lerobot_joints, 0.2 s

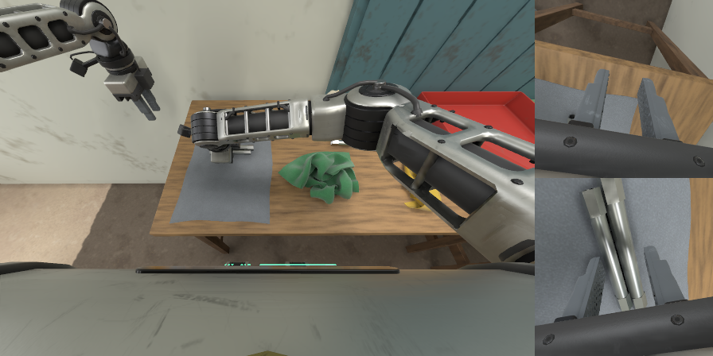R joints 73 -8 -101 76 44 -78 3, 468 119 828, 50 1 -86, 86 1 50, 40. L joints 90 49 -98 73 -87 83 -65, 530 332 917, 0 0 -100, 100 1 0, 30. Torso joints 410. Base. Head 0 60. Camera 107 0 1266, 50 0 -87, 0 -100 0
{"right_j1.pos": 72.7, "right_j2.pos": -7.9, "right_j3.pos": -100.6, "right_j4.pos": 75.5, "right_j5.pos": 44.3, "right_j6.pos": -77.7, "right_j7.pos": 2.5, "right_grip.pos": 36, "left_j1.pos": 90.3, "left_j2.pos": 48.5, "left_j3.pos": -98.1, "left_j4.pos": 73.2, "left_j5.pos": -87.5, "left_j6.pos": 82.6, "left_j7.pos": -65.1, "left_grip.pos": 27, "t1.pos": 410.0, "forward.pos": 0.0, "left.pos": 0.0, "turn_left.pos": 0.0, "pan.pos": 0.1, "tilt.pos": 60.0}

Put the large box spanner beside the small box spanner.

{"right_j1.pos": 72.7, "right_j2.pos": -7.9, "right_j3.pos": -100.6, "right_j4.pos": 75.4, "right_j5.pos": 44.2, "right_j6.pos": -77.6, "right_j7.pos": 2.5, "right_grip.pos": 36, "left_j1.pos": 90.3, "left_j2.pos": 48.5, "left_j3.pos": -98.1, "left_j4.pos": 73.2, "left_j5.pos": -87.5, "left_j6.pos": 82.6, "left_j7.pos": -65.1, "left_grip.pos": 27, "t1.pos": 410.0, "forward.pos": 0.0, "left.pos": 0.0, "turn_left.pos": 0.0, "pan.pos": 0.0, "tilt.pos": 60.0}
